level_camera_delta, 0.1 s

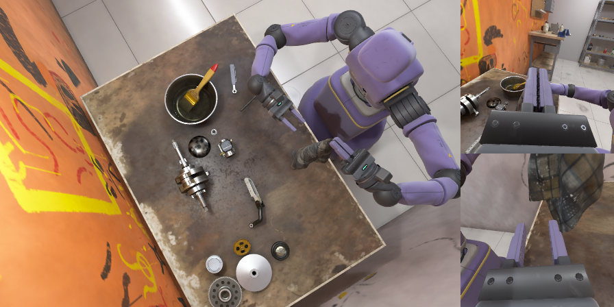R 196 1042 286, 71 9 -70, -71 0 -71, 30. L 245 805 172, -72 -23 66, 68 0 74, 2. Camera 1185, -1 98 18, 100 1 0

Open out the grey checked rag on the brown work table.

R503500498500506499500 L502500494500488501503
